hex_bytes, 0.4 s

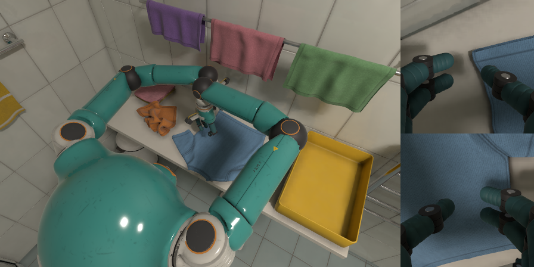R 10 722 572, 5 100 6, -59 -2 81, 25, tips 0 -21 145, 12 20 146, -12 20 146. L 61 743 739, 19 93 32, 55 17 -82, 26, tips 0 22 145, 12 -21 146, -12 -21 147. Base. Camera 1667, -2 79 61, 100 2 0

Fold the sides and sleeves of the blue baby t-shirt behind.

A78AC788084E89E944CDA8008008008008008008008008008038708367E57C952DD138007F27FF8008197FF8008197FE800800800
